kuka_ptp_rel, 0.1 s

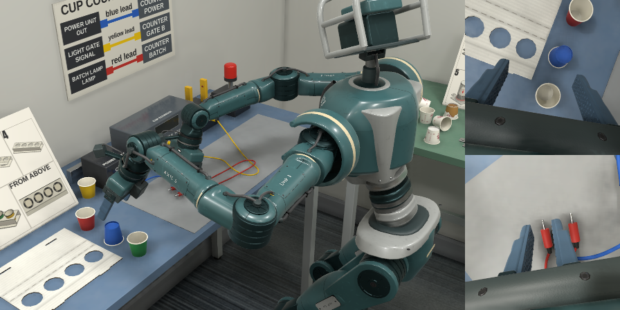R joints 89 -23 -97 48 94 -65 0, 471 247 39, 11 31 -94, 94 -34 0, 24. L joints 102 99 -88 107 83 -74 17, 416 535 153, 49 8 -87, 16 -99 0, 80. Torso joints 315. Base. Camera -502 1324 940, 51 -71 -49, -82 -58 -2

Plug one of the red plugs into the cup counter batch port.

R: PTP_REL {A1 -0.16, A2 0.10, A3 -0.10, A4 0.19, A5 -0.14, A6 0.14, A7 0.11}
